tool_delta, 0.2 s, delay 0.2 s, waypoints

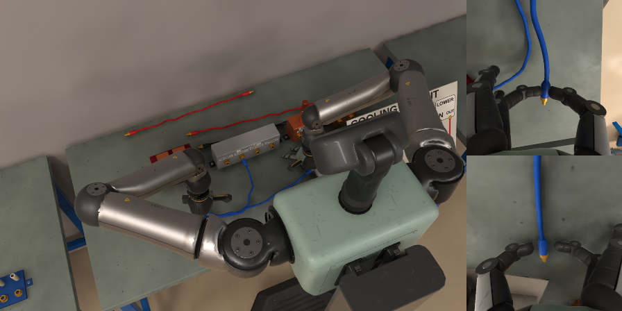R 219 1366 804, 3 100 2, -64 0 77, 30, tips 0 -25 129, 23 103 129, 0 22 130, -23 103 129. L -149 1288 599, -4 100 -1, -2 -1 -100, 8, tips 0 15 129, 23 -78 145, 0 -11 131, -23 -78 145. Base. Camera 1372, -3 84 54, 100 4 0

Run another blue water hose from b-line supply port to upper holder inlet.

R501499505500500500501t500500500i500499500m500500500r500499500 L500500500500500500492t500493496i500500500m500512493r500500500 B500500500
